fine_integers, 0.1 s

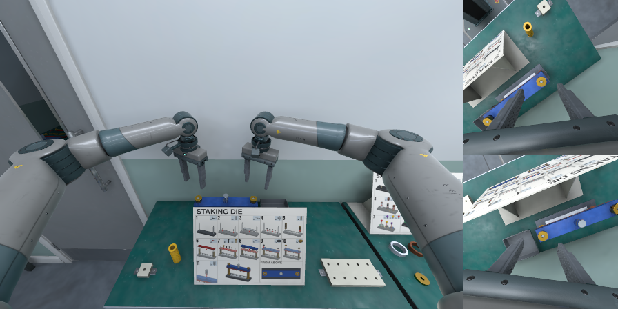R 646 -110 1087, 0 0 -100, 50 87 0, 77. L 652 152 1087, 0 0 -100, 50 86 0, 77. Base. Camera 147 -1 1554, 84 -1 -55, -1 -100 0
64563,-11011,108709,-8159,-30330,53,7684,65189,15203,108660,8192,30326,48,7693,0,0,0

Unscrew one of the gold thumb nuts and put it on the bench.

64491,-10999,108011,-9855,-29788,-72,7700,65117,15227,107956,9901,29819,41,7700,-10,-2,0
